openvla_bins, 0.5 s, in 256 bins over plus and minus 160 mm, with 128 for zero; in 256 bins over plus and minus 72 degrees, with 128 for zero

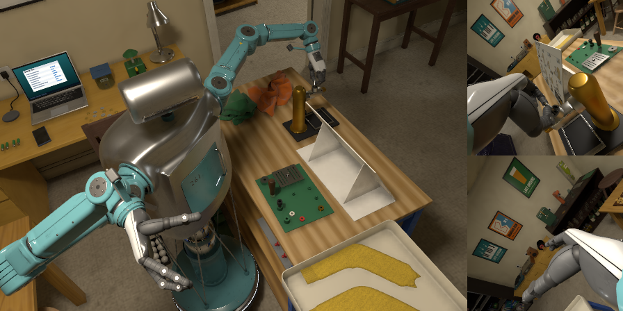R -78 167 653, 98 4 -19, -12 90 -41, 96, tips 15 -12 123, 21 106 124, 4 106 125. L 355 -307 1568, 12 73 67, -38 -59 71, 0, tips 18 -35 106, 19 -52 108, 7 -44 67. Base. Camera 1223, -11 -67 -73

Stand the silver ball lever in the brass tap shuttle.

128 128 128 128 128 128 255 128 128 128 128 128 128 128 128 128 128 128 128 128 127 127 9 128 133 129 127 122 130 128 128 128 128 128 128
